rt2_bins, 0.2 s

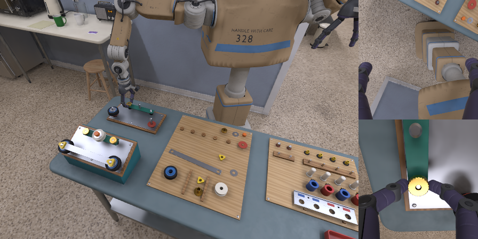R 47 -636 933, 0 0 -100, 86 -52 0, 24, tips 0 -20 146, 0 20 147. L 282 200 1341, 0 0 -100, 0 -100 0, 126, tips 0 75 146, 0 -74 147. Base. Camera 915 -449 1653, -70 8 -71, 11 99 0

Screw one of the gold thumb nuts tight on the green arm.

0 127 128 128 128 129 58 237 128 128 128 128 128 128 128 128 128 128 128 128 0 128 128 128 128 128 128 128 128 128
